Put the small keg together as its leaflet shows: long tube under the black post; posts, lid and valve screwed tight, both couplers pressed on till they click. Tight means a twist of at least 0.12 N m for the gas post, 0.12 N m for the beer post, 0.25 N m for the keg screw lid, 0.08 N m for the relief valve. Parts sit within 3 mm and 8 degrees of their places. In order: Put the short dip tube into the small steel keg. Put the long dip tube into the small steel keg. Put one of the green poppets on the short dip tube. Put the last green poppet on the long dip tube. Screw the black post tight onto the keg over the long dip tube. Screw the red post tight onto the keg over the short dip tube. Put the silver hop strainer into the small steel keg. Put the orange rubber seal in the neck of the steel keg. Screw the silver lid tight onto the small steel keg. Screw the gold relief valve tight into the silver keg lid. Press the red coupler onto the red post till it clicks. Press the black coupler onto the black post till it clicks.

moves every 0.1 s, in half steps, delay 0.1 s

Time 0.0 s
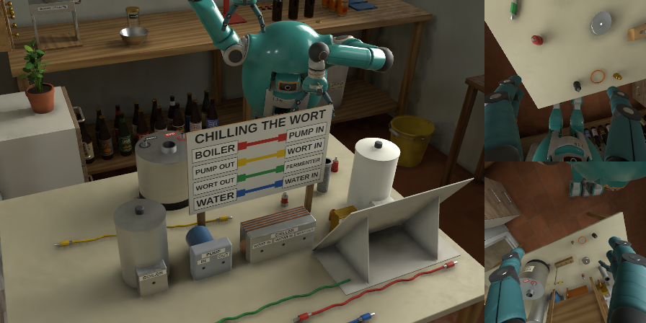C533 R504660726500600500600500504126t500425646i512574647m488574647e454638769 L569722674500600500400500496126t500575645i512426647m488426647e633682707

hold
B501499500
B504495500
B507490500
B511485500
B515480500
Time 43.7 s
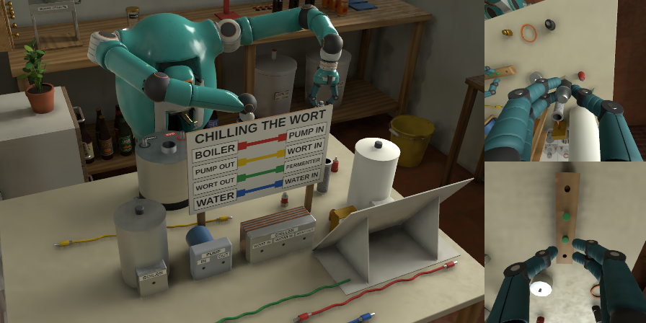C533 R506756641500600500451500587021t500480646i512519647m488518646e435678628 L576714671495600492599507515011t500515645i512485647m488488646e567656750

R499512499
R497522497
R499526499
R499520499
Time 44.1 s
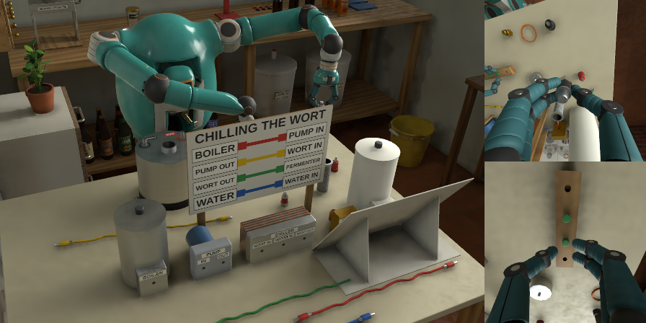C533 R506759640500600500451500587021t500480646i512519647m488518646e435679628 L576714671494600492599507515011t500515645i512485647m488488646e567656750

R500514500
R500508500
R500504500
hold
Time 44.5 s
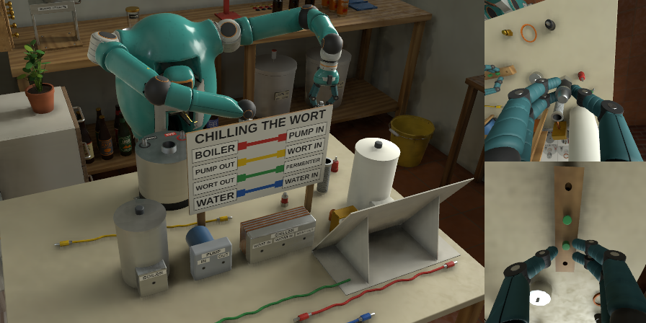C533 R506762640500600500451500587021t500480646i512519647m488518646e435681629 L576714671494600492599507515011t500515645i512485647m488488646e567656750

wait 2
R500502500
R500504500
R500504500
R500504500
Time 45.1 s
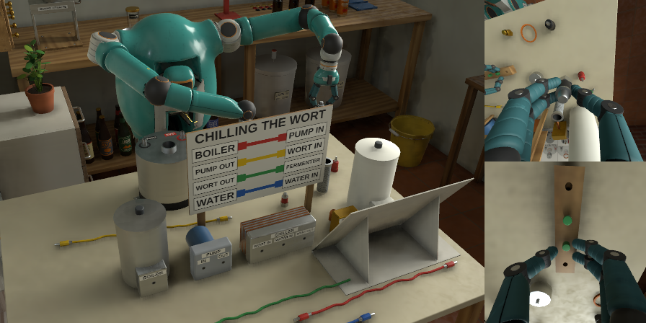C533 R506762640500600500451500587021t500480646i512519647m488518646e435682629 L576714671494600492599507515011t500515645i512485647m488488646e567656750

R499504499
R500500500 Lm500507497
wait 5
R499502499
Rt500505499i500496500m500496500
Rt500506499i500495500
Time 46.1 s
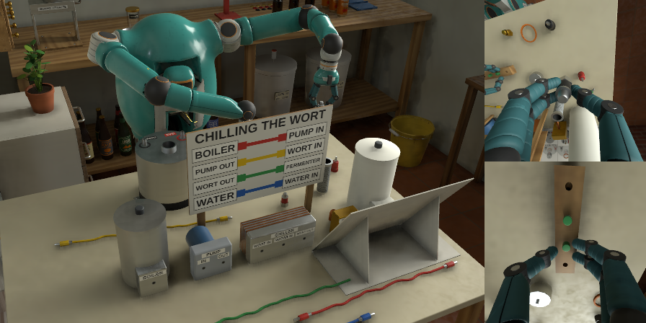C533 R506762640500600500451500587021t500480646i512518646m488518646e435682629 L576714671494600492599507515011t500515645i512485647m488488646e567656750

Rt500506500m500495500
Rt500505500i500495500m500495500
Rt500499500i500495500m500495500
Ri500495500m500495500
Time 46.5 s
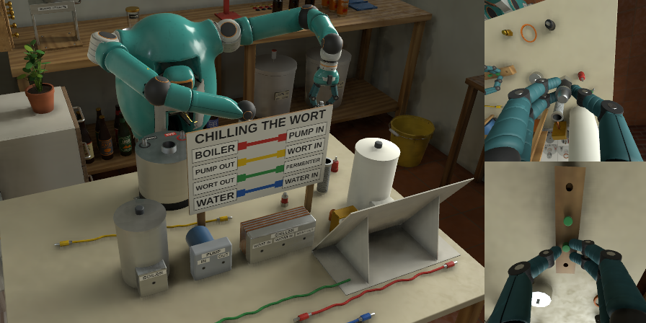C533 R506762640500600500451500587010t500486646i512513647m488513646e435682629 L576714671494600492599507515011t500515645i512485647m488488646e567656750

Ri500495500m500495500
Ri500495500m500495500
Ri500501500m500495500
Rt500501500i500499500m500499500
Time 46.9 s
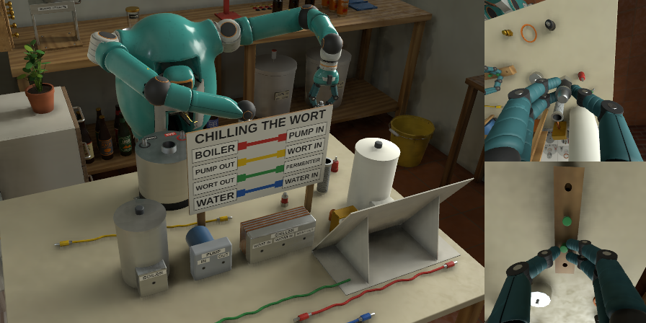C533 R505762640500600500451500587008t500484645i512509647m488507647e435682629 L576714671494600492599507515011t500515645i512485647m488488646e567656750

Rt500505498i500497498m500498498
Ri500495498
Rt500505499m500498499
hold
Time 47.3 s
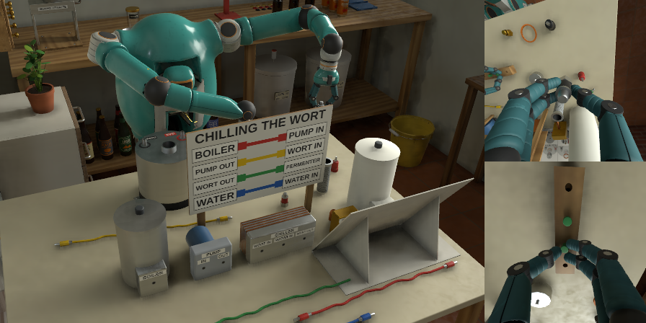C533 R506762640500600500451500587004t500486644i512510646m488505645e435682629 L576714671494600492599507515011t500515645i512485647m488488646e567656750

Ri500495499
Rt500503499
hold
Rm500499500
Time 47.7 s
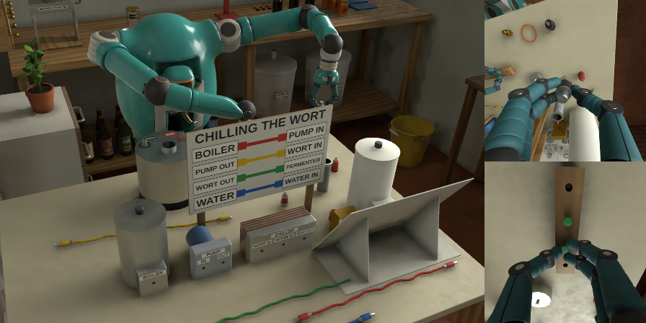C533 R506762640500600500451500587003t500487645i512510647m488504645e435682629 L576714671494600492599507515011t500515645i512485647m488488646e567656750

R501502501
hold
hold
hold
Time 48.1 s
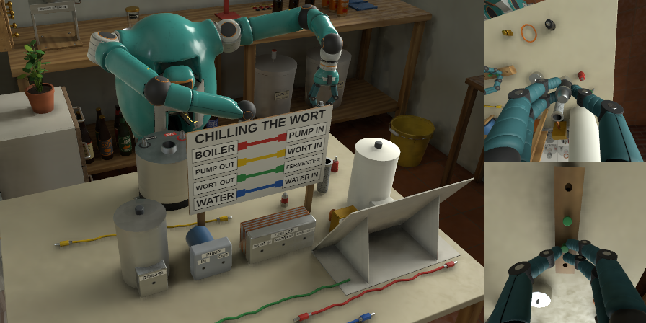C533 R506762640500600500451500587002t500487645i512509647m488503645e435682629 L576714671494600492599507515011t500515645i512485647m488488646e567656750

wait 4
R500472500
R494444500
R473424498t500504499i500493498
R448422497501500501500
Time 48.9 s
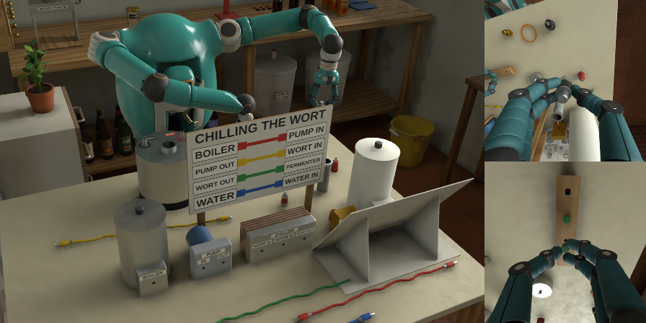C533 R505755640500600500451500587002t500487645i512510647m488503645e434678627 L576714671494600492599507515011t500515645i512485647m488488646e567656750

R434420491503500503500
R431424488
R427424486501500504500
R427424486503500506500
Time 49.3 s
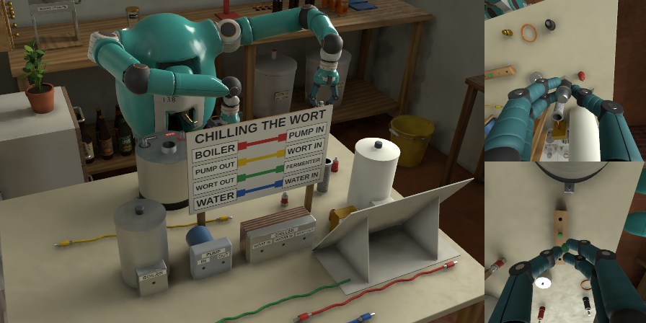C533 R491738638499600500451499587002t500487645i512509647m488503645e423667618 L576714671494600492599507515011t500515645i512485647m488488646e567656750

R428424488
R427428489501500504500
R427430489501500504500
R427434489504500504500
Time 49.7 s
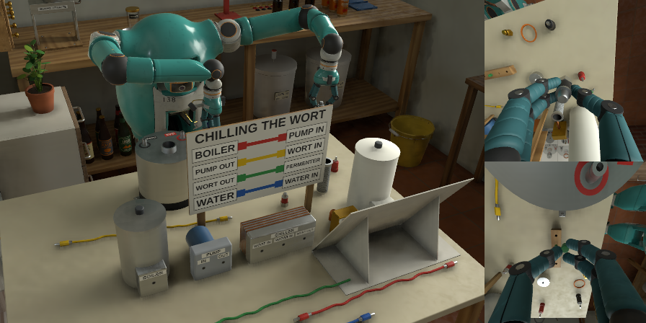C533 R475722635497600501451498587002t500487645i512509647m488503645e408656612 L576714671494600492599507515011t500515645i512485647m488488646e567656750

R418446489
R413462488501500504500
R428486490
R454506494
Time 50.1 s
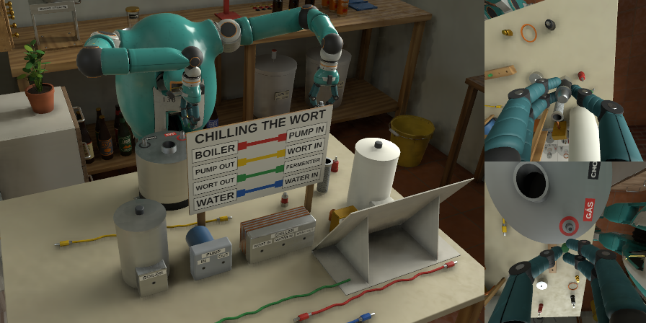C533 R458711632495600502451496587002t500487645i512509647m488503645e391649609 L576714671494600492599507515011t500515645i512485647m488488646e567656750

R479512498i500492497
R494508500501500501500
R500504500
hold
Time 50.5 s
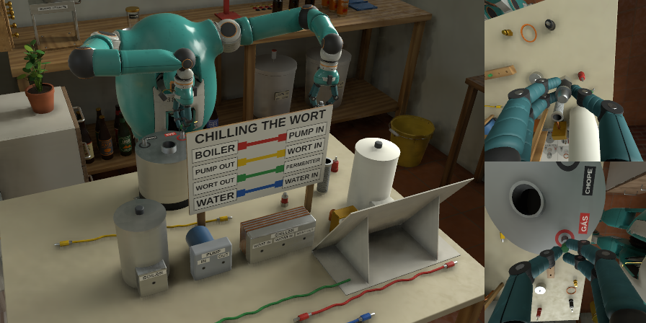C533 R453713632494600503451495587002t500487645i512509647m488503645e385650608 L576714671494600492599507515011t500515645i512485647m488488646e567656750

hold
hold
R499502501499500501500
R496504501
R497504500
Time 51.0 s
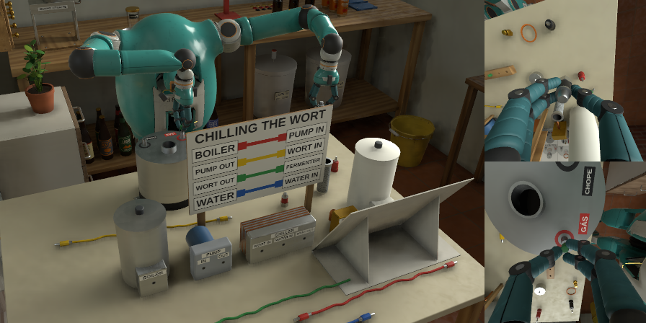C533 R453714632494600502451495587002t500487645i512509647m488503645e386650608 L576714671494600492599507515011t500515645i512485647m488488646e567656750

R500504500
hold
R500504500
R500504500
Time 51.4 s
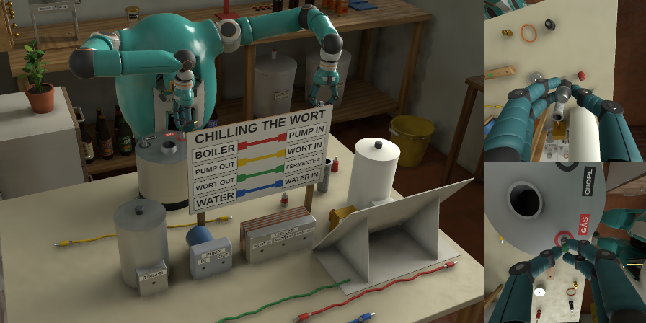C533 R453714632494600502451495587002t500487645i512509647m488503645e386650608 L576714671494600492599507515011t500515645i512485647m488488646e567656750

R500504500
R501504501
R501504501
R500504500
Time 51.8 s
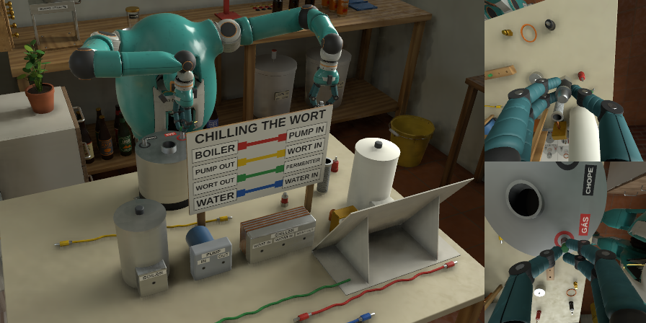C533 R453715632494600502451495587002t500487645i512509647m488503645e386651608 L576714671494600492599507515011t500515645i512485647m488488646e567656750

hold
R500504500
R500504500
hold
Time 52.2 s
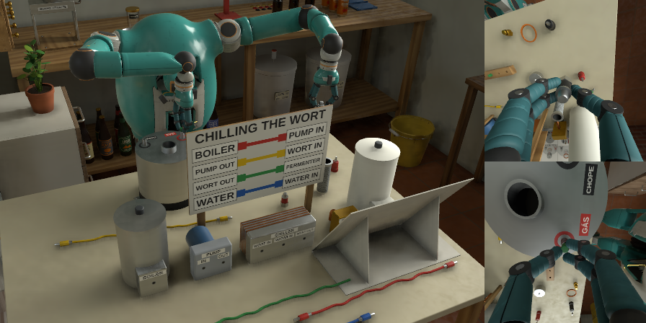C533 R453716632494600502452495587002t500487645i512509647m488503645e386651608 L576714671494600492599507515011t500515645i512485647m488488646e567656750

hold
R500500500
hold
Rt500502499i500494497
Rt500501500i500498499
Rt500499500i500501500m500501500
Rt500498500i500502500m500503500
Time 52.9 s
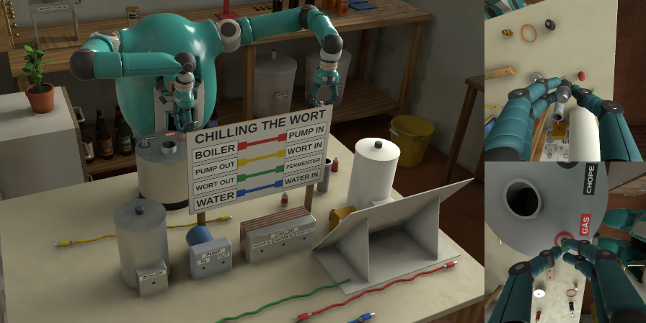C533 R453716632494600502452495587003t500486645i512509647m488503645e386652608 L576714671494600492599507515011t500515645i512485647m488488646e567656750

Rt500497500i500503500m500504500
Rt500496500i500504500m500505500
Rt500493500i500508500m500512501
Rt500496500i500507499m500511501
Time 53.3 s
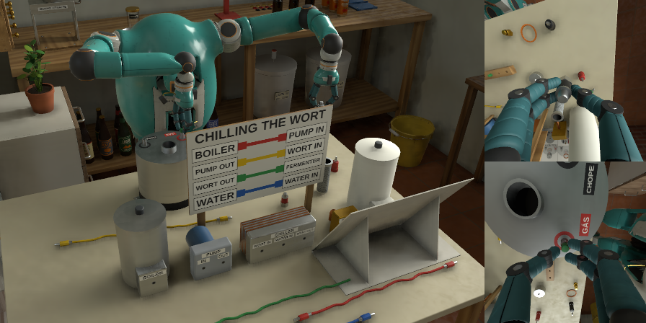C533 R453716632494600502452495587010t500483645i512513647m488507645e386652608 L576714671494600492599507515011t500515645i512485647m488488646e567656750

Rt500499500m500509501
Rt500501500m500505501
Ri500501500
hold
hold
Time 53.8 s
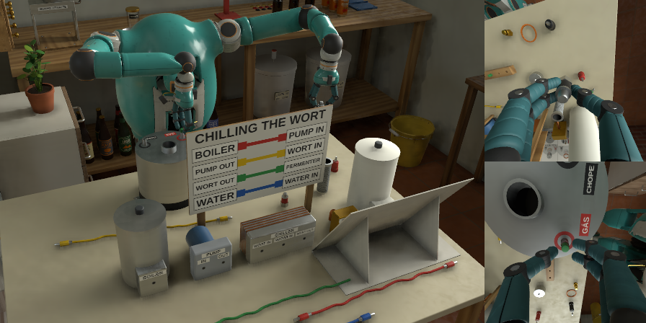C533 R453716632494600502451495587021t500481645i512519646m488518646e386652608 L576714671494600492599507515011t500515645i512485647m488488646e567656750

R501476501
R508454503
R537458504499500499500
R568482505
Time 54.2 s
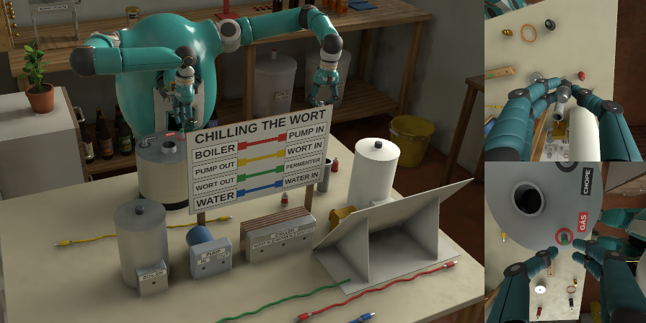C533 R454710632494600502452496587021t500481645i512519647m488518647e386649609 L576714671495600492599507515011t500515645i512485647m488488646e567656750

R583518507500500497500
R582550508
R573568508499500496500
R565574505
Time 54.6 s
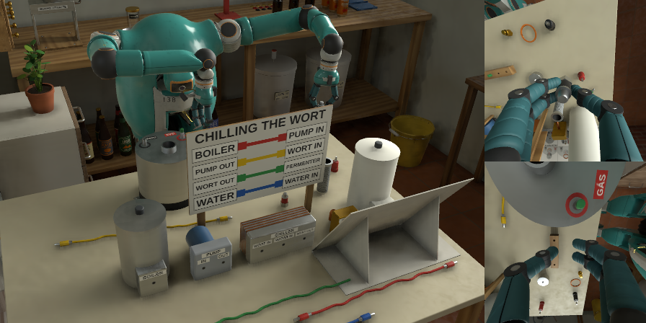C533 R472716634495600502451496587021t500481645i512519647m488518647e401651611 L576714671494600492599507515011t500515645i512485646m488488646e567656750

R561576504499500496500
R556580505499500496500
R554582505
R555584503497500497500
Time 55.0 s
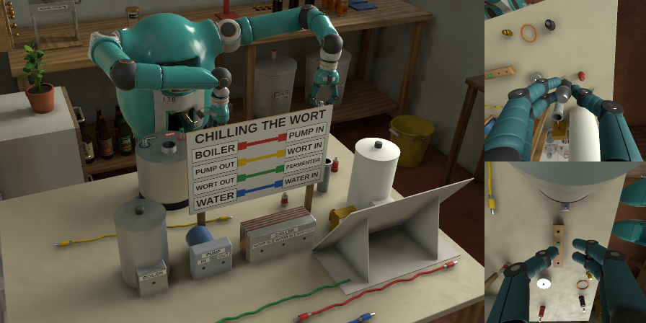C533 R484733636497600501451498587021t500481645i512519647m488518647e414661614 L576714671495600492599507515011t500515645i512485646m488488646e567656750

R555582503497500494500
R552574503
R534564501
R520554501
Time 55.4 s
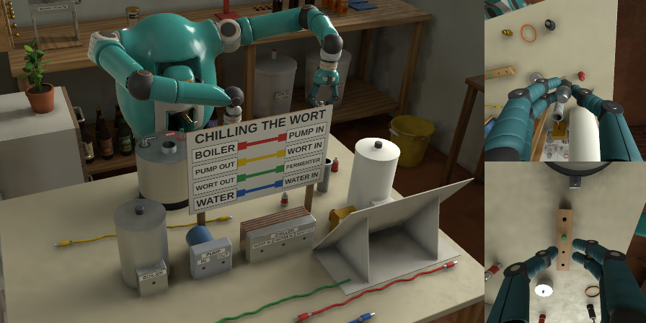C533 R496749637499600500451499587021t500481645i512519647m488518647e424672619 L576714671495600492599507515011t500515645i512485646m488488646e567656750

R507536499
R503516500499500499500
R500504500
hold
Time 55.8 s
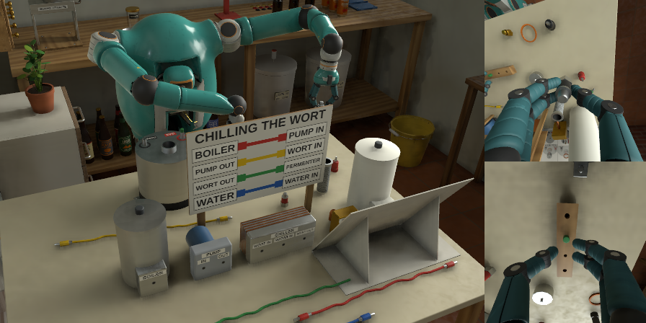C533 R497756636500600500451500587021t500481645i512519647m488518647e427678621 L576714671494600492599507515011t500515645i512485646m488488646e567656750

R499500499
hold
hold
hold
R497510500
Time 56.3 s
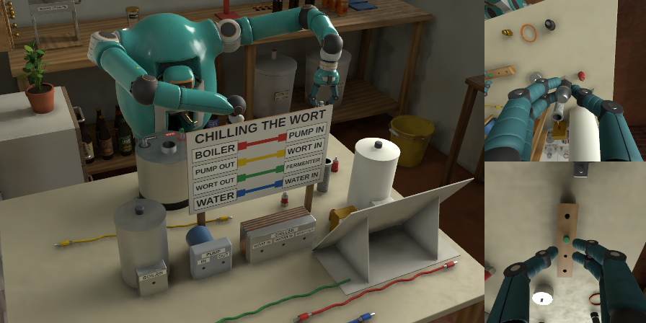C533 R497756636500600500451500587021t500481645i512519647m488518647e427678621 L576714671494600492599507515011t500515645i512485646m488488646e567656750

R494522500
R496524501
R497520500
R497514500
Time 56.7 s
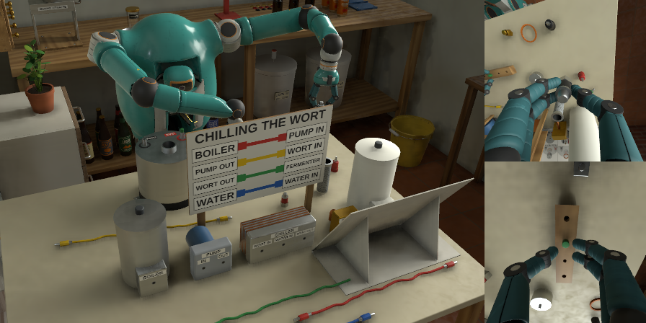C533 R496760636500600500451500587021t500481645i512519647m488518647e427679621 L576714671494600492599507515011t500515645i512485646m488488646e567656750

R500510500
R500504500
hold
hold
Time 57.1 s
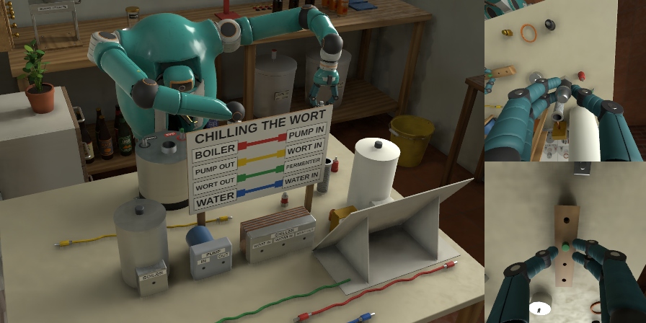C533 R496761636500600500451500587021t500481645i512519647m488518647e427681622 L576714671494600492599507515011t500515645i512485646m488488646e567656750

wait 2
R501502499
R501504499
R500506500
hold
R499504501
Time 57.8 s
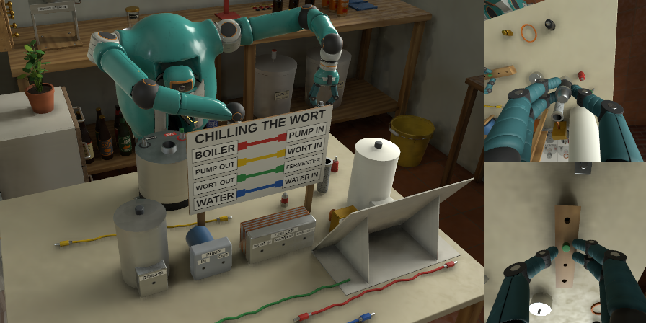C533 R496762636500600500451500587021t500481645i512519647m488518647e427681622 L576714671494600492599507515011t500515645i512485646m488488646e567656750

R499506501
R500500500
hold
Rm500501500
hold
Rm500501500
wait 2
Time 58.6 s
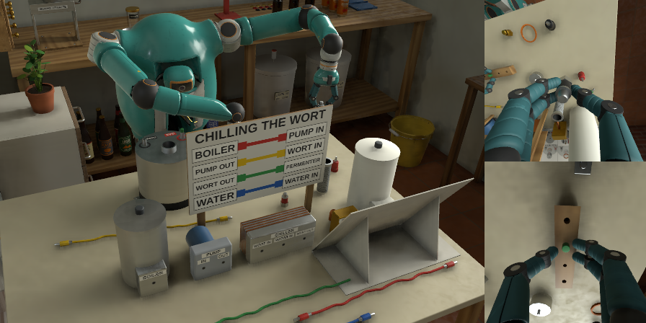C533 R496762636500600500451500587021t500481645i512519646m488519646e427681622 L576714671494600492599507515011t500515645i512485646m488488646e567656750

Ri500499500
R500502500t500503500i500497500m500497500
Rt500505500i500495500m500496500
Rt500505500m500496500
R500502500t500505500i500495500m500495500
Rt500500499i500495500m500495500
Rt500499500i500495500
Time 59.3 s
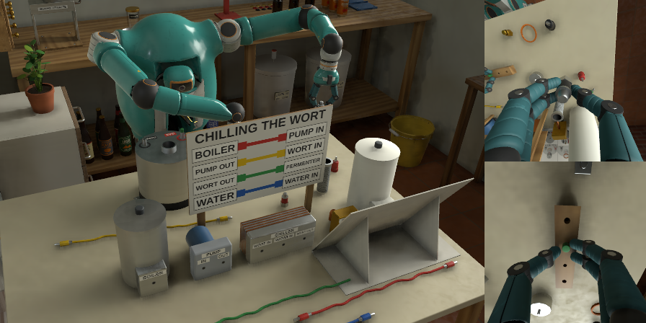C533 R496762636500600500451500587013t500485646i512514646m488515646e427681622 L576714671494600492599507515011t500515645i512485646m488488646e567656750

Ri500495500m500495500
Ri500495500m500495500
Ri500495500
Ri500498500m500495500
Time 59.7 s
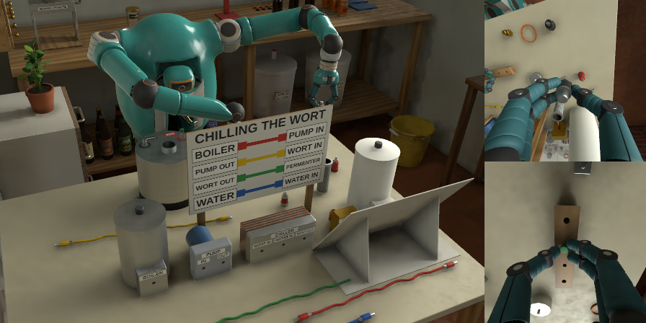C533 R496762636500600500451500587009t500484646i512509647m488509647e427681622 L576714671494600492599507515011t500515645i512485646m488488646e567656750

Rt500503499m500499499
Rt500506498i500497499m500498499
Ri500496498
R500502500t500506498i500495498m500498499
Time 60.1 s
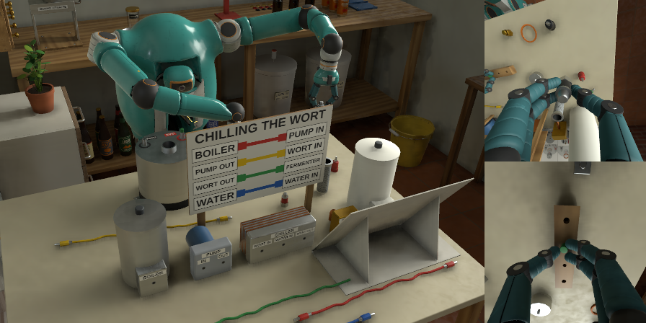C533 R496762636500600500451500587006t500484645i512508647m488506646e427681622 L576714671494600492599507515011t500515645i512485646m488488646e567656750

hold
hold
hold
R500500500t500503499
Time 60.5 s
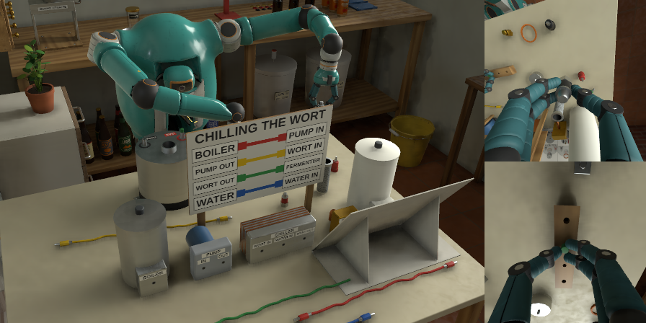C533 R496762636500600500451500587003t500487645i512508647m488504645e427681622 L576714671494600492599507515011t500515645i512485646m488488646e567656750

hold
Rt500502499
Rt500501500i500496499m500501501
hold
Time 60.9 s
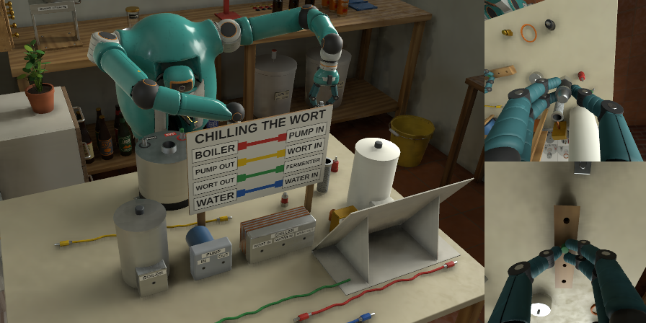C533 R496762636500600500451500587003t500486645i512508647m488504645e427681622 L576714671494600492599507515011t500515645i512485646m488488646e567656750

hold
hold
hold
hold
R501470499
